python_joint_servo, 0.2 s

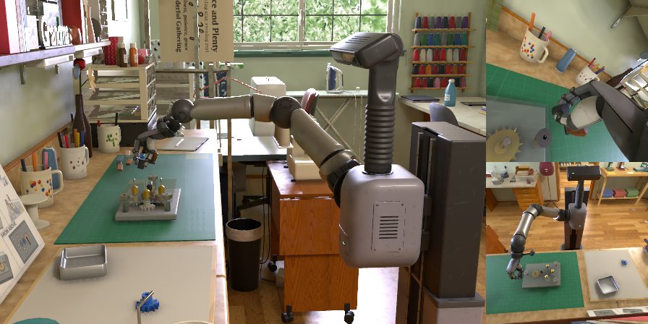R joints 145 42 17 63 -59 -41 38, 633 -416 109, 24 11 -96, 82 -55 14, 12, tips 12 24 104, 20 48 105, 5 49 105, -8 36 47. Torso joints 646. Base. Camera 428 1211 496, -6 -97 -23, -100 6 0
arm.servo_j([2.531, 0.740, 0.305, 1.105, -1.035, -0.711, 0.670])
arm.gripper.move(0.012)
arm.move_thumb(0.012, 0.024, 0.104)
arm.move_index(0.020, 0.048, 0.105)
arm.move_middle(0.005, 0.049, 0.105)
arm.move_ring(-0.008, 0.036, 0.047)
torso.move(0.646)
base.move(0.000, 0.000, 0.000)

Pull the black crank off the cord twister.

arm.servo_j([2.377, 0.932, 0.514, 0.997, -0.912, -0.570, 0.306])
arm.gripper.move(0.000)
arm.move_thumb(0.014, 0.042, 0.098)
arm.move_index(0.018, 0.039, 0.101)
arm.move_middle(0.005, 0.041, 0.102)
arm.move_ring(-0.008, 0.035, 0.047)
